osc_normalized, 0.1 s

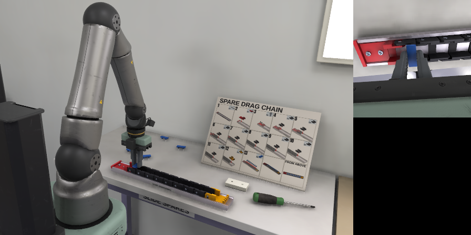R 378 56 52, 0 0 -100, -3 -100 0, 15. Base. Camera -469 -567 603, 83 45 -32, 48 -88 2

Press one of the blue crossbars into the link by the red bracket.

[0.004, 0.002, -0.006, 0.000, 0.000, 0.000, 1.00, 0.000, 0.000, 0.000]
